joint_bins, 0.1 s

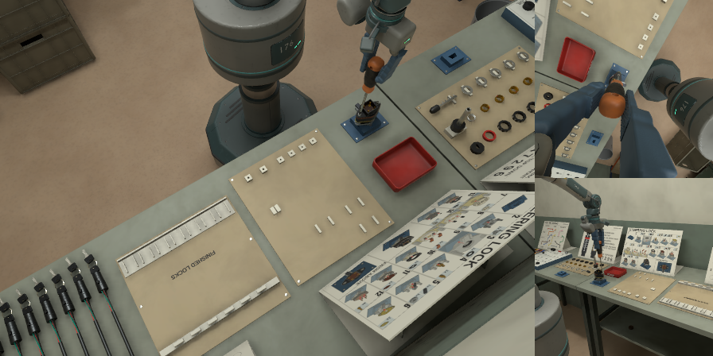R joints 13 17 106 -2 59 -97, 504 -113 241, -4 -2 -100, -100 8 4, 31. Torso joints 165. Camera 792 -682 964, -33 28 -90, 72 69 -5

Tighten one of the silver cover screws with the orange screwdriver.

129 127 129 131 126 170 0 128
